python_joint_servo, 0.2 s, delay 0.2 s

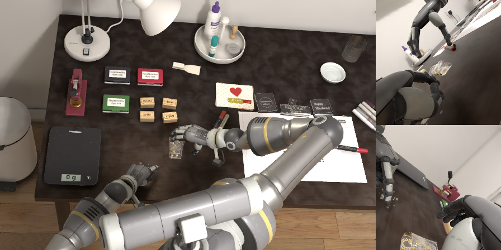R joints 59 101 -79 118 -86 -11 163, 510 -395 828, 34 12 -93, 87 33 36, 73, tips 12 -3 104, 18 82 105, 4 84 105, -10 85 102, -23 82 89. L joints 78 8 -91 88 48 -25 10, 525 -243 767, 5 -37 -93, -21 90 -38, 0, tips 27 -65 80, 24 -92 102, 5 -33 54, -8 -32 50, -18 -32 46. Torso joints 168. Camera -20 426 2360, 31 -48 -82, -72 -68 12
right.servo_j([1.024, 1.754, -1.376, 2.066, -1.500, -0.192, 2.842])
right.gripper.move(0.073)
right.move_thumb(0.012, -0.003, 0.104)
right.move_index(0.018, 0.082, 0.105)
right.move_middle(0.004, 0.084, 0.105)
right.move_ring(-0.010, 0.085, 0.102)
right.move_little(-0.023, 0.082, 0.089)
left.servo_j([1.367, 0.135, -1.581, 1.530, 0.830, -0.433, 0.179])
left.gripper.move(0.000)
left.move_thumb(0.027, -0.065, 0.080)
left.move_index(0.024, -0.092, 0.102)
left.move_middle(0.005, -0.033, 0.054)
left.move_ring(-0.008, -0.032, 0.050)
left.move_little(-0.018, -0.032, 0.046)
torso.move(0.168)

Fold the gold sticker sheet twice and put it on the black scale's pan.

right.servo_j([0.591, 1.793, -0.926, 2.076, -0.842, -0.097, 2.291])
right.gripper.move(0.070)
right.move_thumb(0.012, -0.002, 0.105)
right.move_index(0.018, 0.081, 0.105)
right.move_middle(0.004, 0.081, 0.105)
right.move_ring(-0.010, 0.081, 0.102)
right.move_little(-0.023, 0.081, 0.089)
left.servo_j([1.365, 0.134, -1.584, 1.523, 0.836, -0.427, 0.175])
left.move_thumb(0.027, -0.066, 0.079)
left.move_index(0.024, -0.091, 0.102)
left.move_middle(0.004, -0.033, 0.054)
left.move_ring(-0.008, -0.032, 0.049)
left.move_little(-0.019, -0.031, 0.046)
torso.move(0.169)
